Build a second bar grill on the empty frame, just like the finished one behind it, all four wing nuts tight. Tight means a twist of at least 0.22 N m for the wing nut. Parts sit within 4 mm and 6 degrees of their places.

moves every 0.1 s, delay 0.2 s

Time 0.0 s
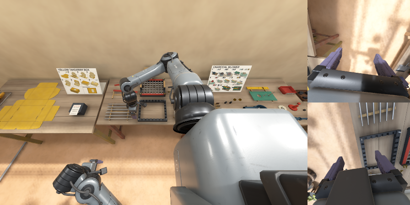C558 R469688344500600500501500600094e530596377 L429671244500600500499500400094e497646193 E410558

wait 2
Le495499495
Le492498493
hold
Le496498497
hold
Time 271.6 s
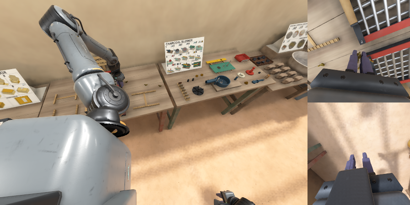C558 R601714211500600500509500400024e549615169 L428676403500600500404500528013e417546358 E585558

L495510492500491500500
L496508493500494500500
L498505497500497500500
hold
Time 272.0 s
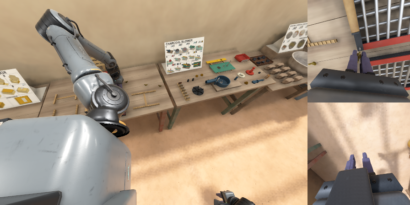C558 R601714211500600500509500400024e549615169 L426679399500600500401500513013e414548357 E585558

L500500500
hold
hold
L500501499
L500503499
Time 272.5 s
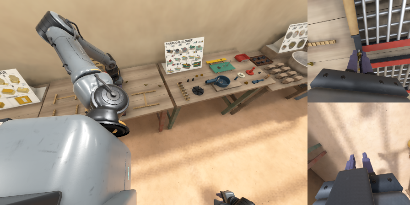C558 R601714211500600500509500400024e549615169 L425681398500600500400500509013e413549357 E585558

L500505499
L500505499
L500504500
L500504500
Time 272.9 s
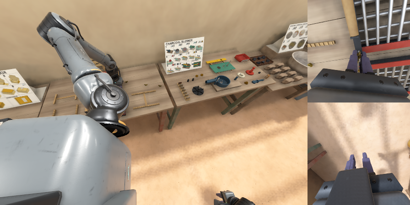C558 R601714211500600500509500400024e549615169 L425683397500600500400500509013e413550357 E585558

hold
hold
hold
L500500500
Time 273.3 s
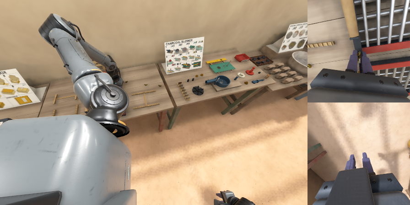C558 R601714211500600500509500400024e549615169 L425684397500600500400500509013e413551357 E585558

L500501500
hold
L500501500
L500501500
L500502500
hold
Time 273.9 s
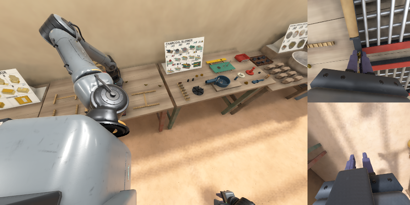C558 R601714211500600500509500400024e549615169 L425684397500600500400500509013e413551358 E585558

L500501500
hold
L500501500
hold
L500502500
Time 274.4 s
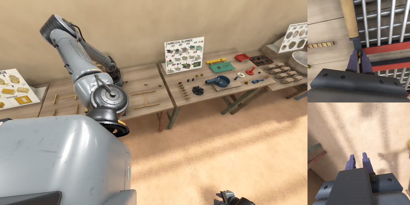C558 R601714211500600500509500400024e549615169 L425685397500600500400500509013e413552358 E585558

hold
L500501500
hold
L500501500
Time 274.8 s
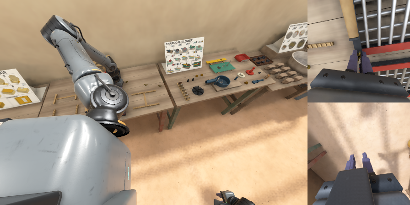C558 R601714211500600500509500400024e549615169 L425686397500600500400500509013e413552358 E585558

hold
hold
hold
hold
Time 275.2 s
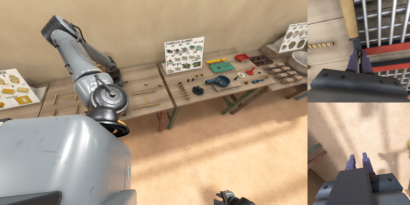C558 R601714211500600500509500400024e549615169 L425686397500600500400500509013e414552358 E585558

L499501500
L499502500
L500502500
hold
L500501500
L500502500
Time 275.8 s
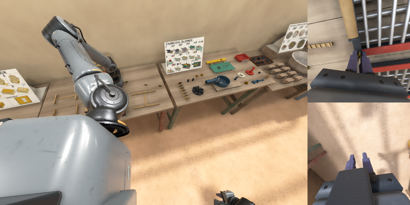C558 R601714211500600500509500400024e549615169 L425687397500600500400500509013e414553358 E585558

hold
L500501500
L500500500
hold
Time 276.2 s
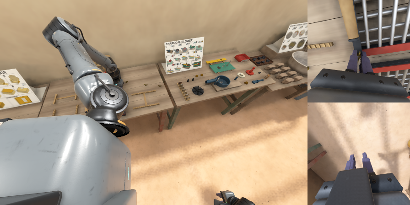C558 R601714211500600500509500400024e549615169 L425687397500600500400500509013e414553359 E585558

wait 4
L500500500500503500500
L500500500500511500500
L499501500500517500500
L500501500500518500500
L500501500500518500500
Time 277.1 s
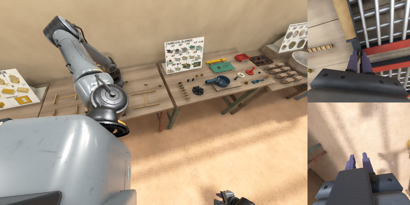C558 R601714211500600500509500400024e549615169 L425687397500600500402500520013e414553359 E585558

L500501500500519500500
L500501500500519500500
L500501500500519500500
L500501500500519500500
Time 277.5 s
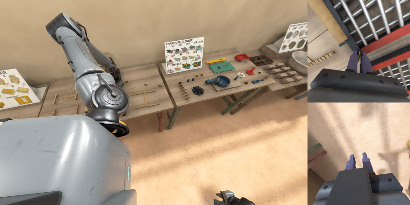C558 R601715211500600500509500400024e549615169 L425687397500600500411500547013e417551361 E585558

L500501500500519500500
L500501500500519500500
L500501500500519500500
L500501500500518500500
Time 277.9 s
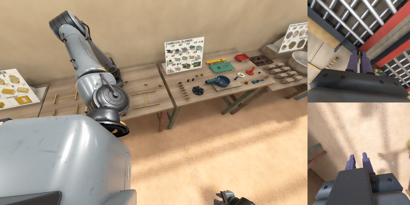C558 R601714211500600500509500400024e549615169 L425687398500600500428500570013e421550362 E585558

L500501500500518500500
L500501500500519500500
L500501500500519500500
L500501500500519500500
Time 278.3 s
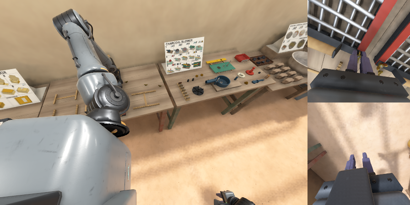C558 R601714211500600500509500400024e549615169 L424687398500600500450500587013e424549364 E585558

L500501500500519500500
L500501500500519500500
L500501499500519500500
L500501499500518500500
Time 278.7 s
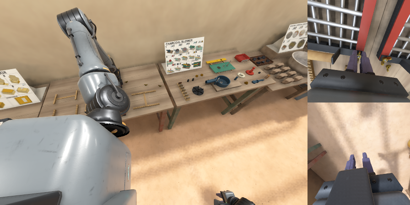C558 R601714211500600500509500400024e549615169 L424687398500600500477500597013e427548365 E585558

L500501499500518500500
L500501499500519500500
L500501499500519500500
L500501499500518500500
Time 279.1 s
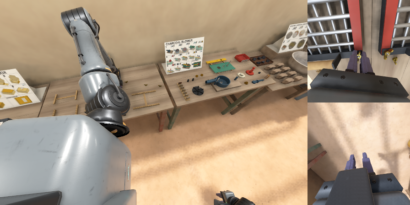C558 R601714211500600500509500400024e549615169 L424687398500600500502500600013e430548367 E585558

L500501499500518500500
L500502499500519500500
L500501499500519500500
L500501499500519500500
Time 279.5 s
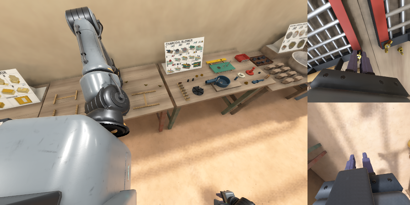C558 R601714211500600500509500400024e549615169 L424687398500600500533500594013e433547368 E585558

L500501499500518500500
L500501499500518500500
L500502499500519500500
L500501499500519500500
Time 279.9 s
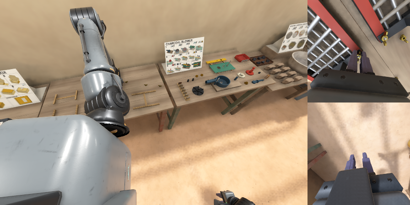C558 R601714211500600500509500400024e549615169 L424687398500600500558500581013e436547369 E585558

L500501499500518500500
L500501499500518500500
L500501499500519500500
L500502499500519500500
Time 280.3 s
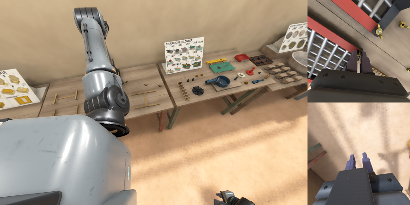C558 R601714211500600500509500400024e549615169 L424687398500600500579500561013e439548370 E585558

L500501499500519500500
L500501498500518500500
L500501498500518500500
L500501498500519500500
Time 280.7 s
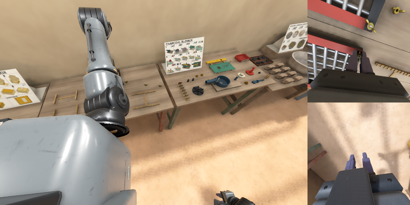C558 R601715211500600500509500400024e549615169 L424687399500600500593500536013e442548371 E585558

L500502498500519500500
L500502498500518500500
L500501498499518500500
L500501498499515500500
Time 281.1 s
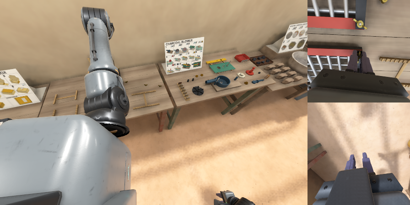C558 R601714211500600500509500400024e549615169 L425687399500600500600500509013e444548372 E585558

L500501498500508500500
hold
hold
L499501498499500500500
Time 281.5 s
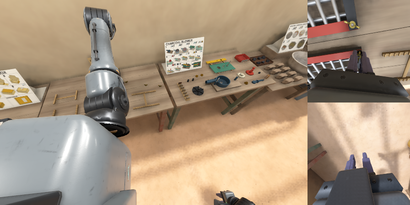C558 R601714211500600500509500400024e549615169 L425687399500600501600500491013e446549373 E585558

L499501498499507500500
L500501498500514500500
L500502498500517500500
L500501498499518500500
L499501498499519500500
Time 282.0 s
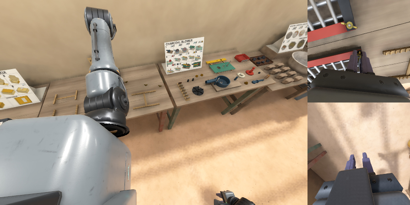C558 R601714211500600500509500400024e549615169 L425687399500600501598500480013e446549373 E585558

L499502498500519500500
L499502498500519500500
L499501498499518500500
L499501498499518500500
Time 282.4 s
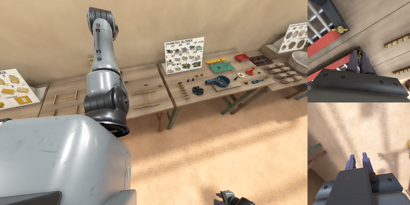C558 R601714211500600500509500400024e549615169 L425687399500600500588500453013e448549373 E585558

L499501498500519500500
L499501498500519501500
L499501498500518501500
L499502499499518500500
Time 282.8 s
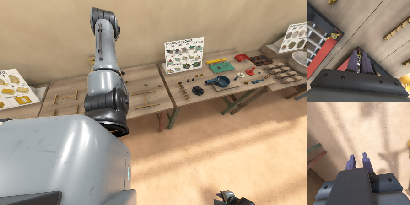C558 R601714211500600500509500400024e549615169 L425687399501600500572500430013e450550374 E585558

L499501499499519500500
L499501499500519500500
L499501499500518501500
L499501499500518501500
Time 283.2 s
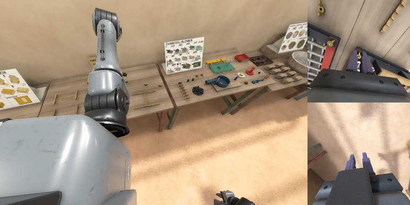C558 R601714211500600500509500400024e549615169 L425687398501600500552499415013e452551374 E585558

L499501499500519500500
L499501499500519500500
L499501499500518500500
L499501499500518500500
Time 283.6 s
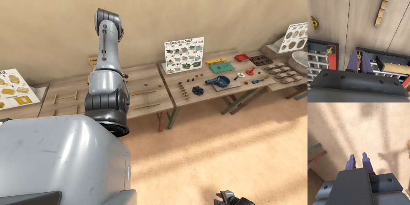C558 R601714211500600500509500400024e549615169 L425687398500600500522500403013e454551375 E585558

L499501499500518500500
L499501499500512500500
hold
hold
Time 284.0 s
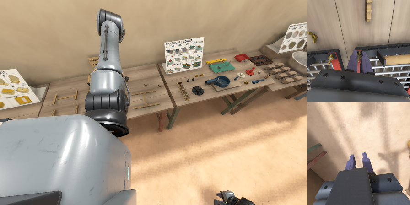C558 R601714211500600500509500400024e549615169 L425687398501600500495500400013e455552375 E585558

L499501499500499500531
hold
hold
hold
hold
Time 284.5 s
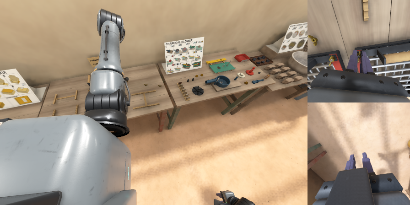C558 R601714211500600500509500400024e549615169 L425687398501600500491500400013e455552375 E585558

hold
L500500501
L499500501500493500500
L499500500500484500500
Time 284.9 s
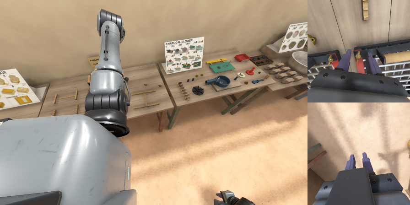C558 R601714211500600500509500400024e549615169 L425688398501600500491500400044e455552375 E585558

L500500500500471500500
L500500500500458500500
L500500500500452500500
L500500500500451500500
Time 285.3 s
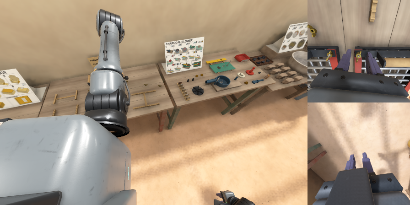C558 R601714211500600500509500400024e549615169 L425688398501600500516500401044e454552375 E585558

L500500500500451500500e489496497
L501500500500451500500e488496497
L500500500499451500500e489497497
L500500500499451500500
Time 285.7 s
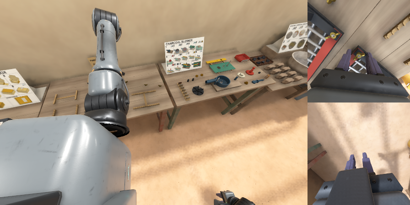C558 R601714211500600500509500400024e549615169 L425688398501600500572500431044e451550374 E585558

L500500500500451500500
L500500500500451501500
L500500500500451500500
L500499500500451500500
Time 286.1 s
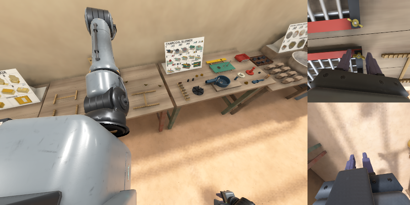C558 R601714211500600500509500400024e549615169 L425688398501600500600499508044e446549373 E585558

L499499500499451500500
L500500500499451500500e483499494
L500500500500451500500
L500501500500453500500
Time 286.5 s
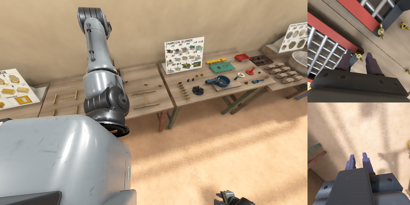C558 R601714211500600500509500400024e549615169 L425688398501600500567500574044e441548371 E585558

L499500500500470500500
L500500500500489500500
hold
hold
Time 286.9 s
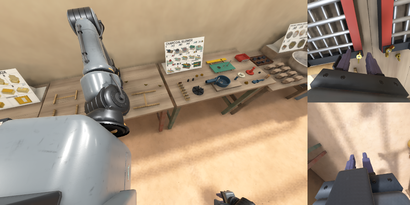C558 R597710211500600500509500400024e544610169 L421683398501600500511500599044e431543369 E585558

L500500500500500500460
L500500500500500500460
L500500500500500500460
L500500500500500500460
hold
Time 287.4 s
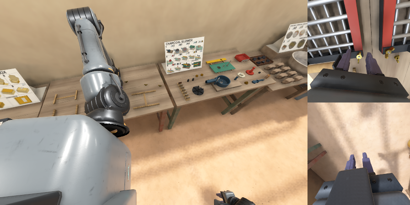C558 R597710211500600500509500400024e544610169 L421683398501600500509500600040e431543369 E585558

hold
hold
hold
L500500499500509500500
L500501499500527500500
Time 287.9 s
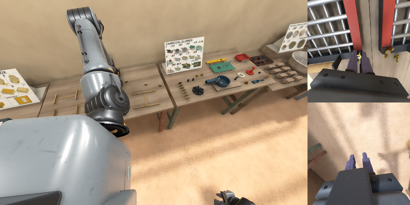C558 R597710211500600500509500400024e544610169 L421683399501600500509500600013e431543369 E585558

L500501499500540500500
L500501499500545500500
L500502498500546500500
L500502498500545501500
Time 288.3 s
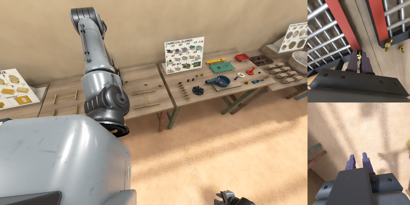C558 R597710211500600500509500400024e544610169 L421683399501600500542499591013e434543370 E585558

L500501498500545501500
L500501498500546500500
L500502498500546500500
L500502498500545500500
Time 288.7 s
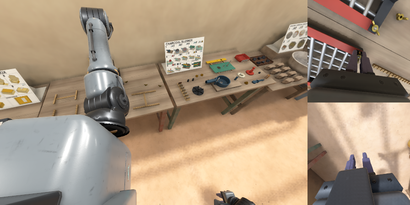C558 R597710211500600500509500400024e544610169 L421683399500600500590500544013e440544372 E585558

L499502498500545500500
L499502498500546500500
L499501498500546501500
L499501498500545501500
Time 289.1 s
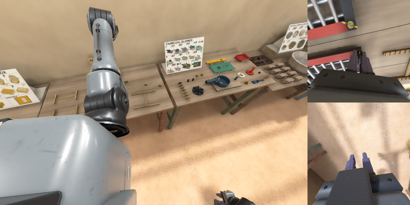C558 R597710211500600500509500400024e544610169 L421683399501600501597499477013e445545374 E585558

L499502498500545500500
L498502498500546500500
L498501498500546501500
L498501498500545501500
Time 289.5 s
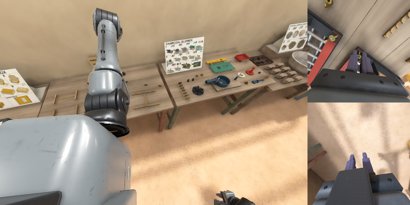C558 R597710211500600500509500400024e544610169 L422683399501600501561500421013e449546375 E585558

L498501499500542501500
L498501499500527501500
hold
hold
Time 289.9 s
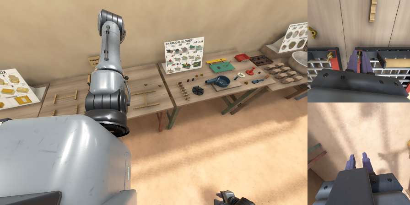C558 R597710211500600500509500400024e544610169 L422683399501600500499500400013e452548376 E585558

hold
L498502499500518501500
L498502499500536501500
L498502499500542501500
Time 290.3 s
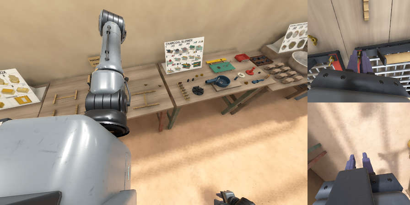C558 R597710211500600500509500400024e544610169 L422683399501600500491500400013e453548376 E585558

L499502499500542501500
L499502499500542500500
L499501499500540500500
L499501499500525500500
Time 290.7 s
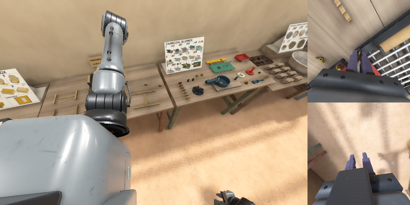C558 R597710211500600500509500400024e544610169 L422683398500600500438500422013e455549376 E585558

L499501499500509500500
hold
hold
L499501500500500500531
